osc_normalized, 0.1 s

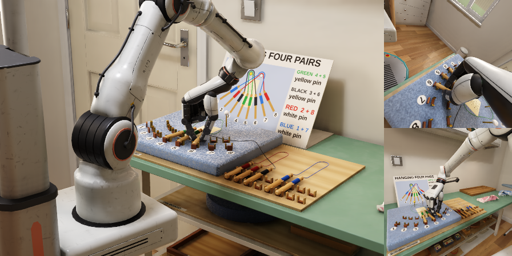R 522 228 76, -7 -4 -100, -51 86 0, 0, tips 22 54 176, 23 82 177, 10 64 90, -15 60 80, -31 59 72. Camera -602 -1125 713, 60 73 -33, 78 -63 0

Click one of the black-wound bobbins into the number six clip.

[-0.002, -0.002, -0.007, 0.000, 0.000, 0.000, 1.00, 0.000, 0.000, 0.000, 0.000, 0.000, 0.000, 0.000, 0.000, 0.000, 0.000, 0.000, 0.000, 0.000, 0.000, 0.000]
